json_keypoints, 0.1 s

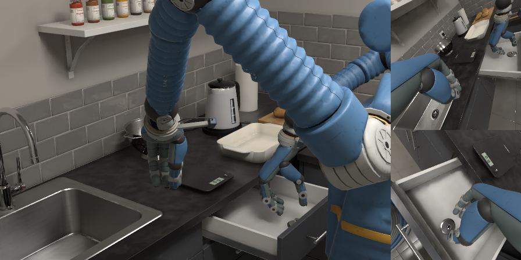R 480 -290 844, -38 -19 -91, 83 36 -42, 60, tips 26 32 198, 37 118 200, 7 117 200, -22 118 194. L 580 199 1091, 4 -5 -100, -69 72 -7, 0, tips 26 -70 196, 37 -87 200, 8 -82 198, -22 -85 194. Camera -345 1253 1727, 59 -74 -33, -79 -62 -3
{"right": {"points": [526.0, -267.7, 953.2, 447.1, -304.5, 861.4, 513.9, -275.8, 827.5], "thumb": [26.2, 31.5, 198.2], "index": [37.4, 117.7, 199.7], "middle": [6.8, 117.5, 200.0], "ring": [-22.0, 118.3, 193.7]}, "left": {"points": [575.1, 204.8, 1210.6, 573.4, 206.1, 1090.2, 587.2, 191.8, 1091.5], "thumb": [26.1, -70.2, 196.5], "index": [36.8, -86.8, 199.8], "middle": [7.5, -82.3, 197.8], "ring": [-21.7, -84.9, 193.7]}}

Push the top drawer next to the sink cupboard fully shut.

{"right": {"points": [516.6, -267.1, 1010.0, 457.6, -295.8, 901.8, 531.3, -269.1, 884.4], "thumb": [26.3, 31.5, 198.2], "index": [37.3, 117.8, 199.7], "middle": [6.8, 117.7, 200.0], "ring": [-22.0, 118.4, 193.5]}, "left": {"points": [573.2, 204.6, 1211.7, 571.6, 206.1, 1091.3, 585.5, 191.8, 1092.6], "thumb": [29.5, -94.2, 187.0], "index": [36.0, -69.8, 193.0], "middle": [7.9, -77.6, 195.6], "ring": [-21.7, -84.8, 193.7]}}
